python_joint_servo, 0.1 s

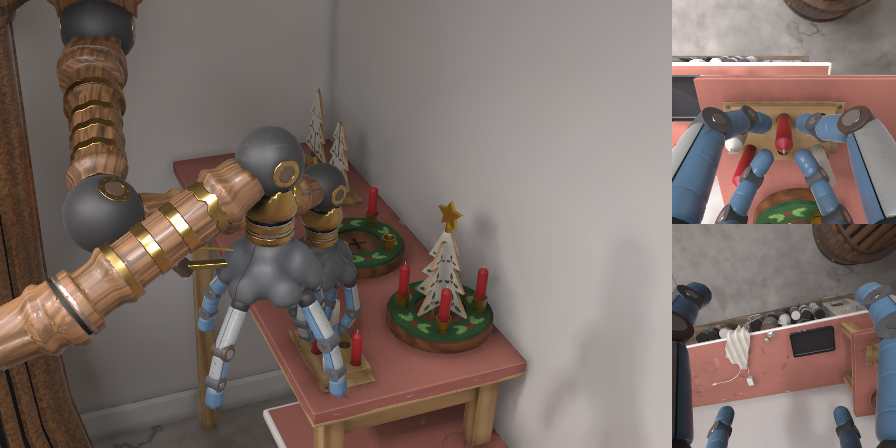R joints 23 73 -66 98 75 -115 -22, 677 -42 342, 0 0 -100, 0 100 0, 195, tips 0 -110 179, 109 0 179, 0 109 179, -109 0 179. L joints -49 77 113 126 -66 -79 -70, 493 332 85, 0 0 -100, -98 -21 0, 44, tips 0 32 179, 32 0 179, 0 -31 179, -32 1 179. Torso joints 458. Base. Camera 1312 -848 1147, -48 72 -51, 82 57 3
right.servo_j([0.406, 1.272, -1.148, 1.718, 1.305, -2.015, -0.384])
right.gripper.move(0.195)
right.move_thumb(0.000, -0.110, 0.179)
right.move_index(0.109, 0.000, 0.179)
right.move_middle(0.000, 0.109, 0.179)
right.move_ring(-0.109, 0.000, 0.179)
left.servo_j([-0.853, 1.352, 1.977, 2.198, -1.147, -1.387, -1.224])
left.gripper.move(0.044)
left.move_thumb(0.000, 0.032, 0.179)
left.move_index(0.032, 0.000, 0.179)
left.move_middle(0.000, -0.031, 0.179)
left.move_ring(-0.032, 0.001, 0.179)
torso.move(0.458)
base.move(0.000, 0.000, 0.000)

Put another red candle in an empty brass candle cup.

left.servo_j([-0.854, 1.343, 1.987, 2.192, -1.132, -1.381, -1.222])
